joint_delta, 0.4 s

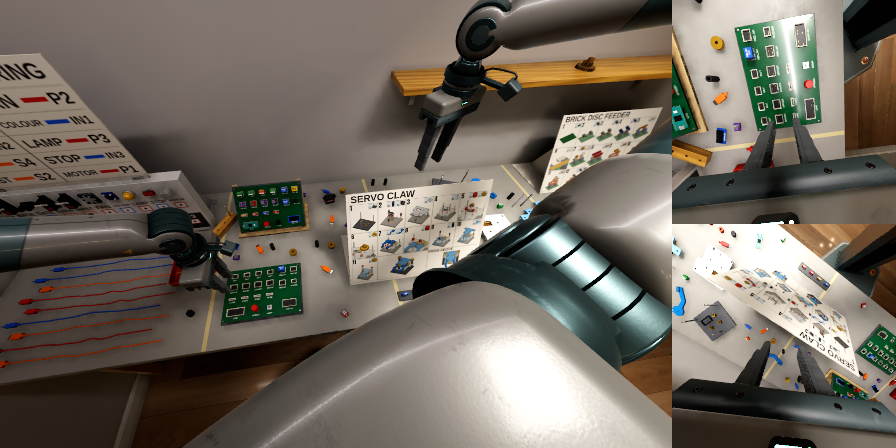R joints 8 116 -12 128 109 -72 30, 377 -493 335, 0 0 -100, 0 100 0, 50. L joints 94 25 -119 118 -102 64 -20, 482 88 95, 1 0 -100, -91 42 -1, 33. Torso joints 785. Base. Head -33 54. Camera 116 -41 701, 49 -32 -81, -55 -84 0

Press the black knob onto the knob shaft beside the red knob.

R501501501498502498498500 L513657445513478470361500 T497 B500500500
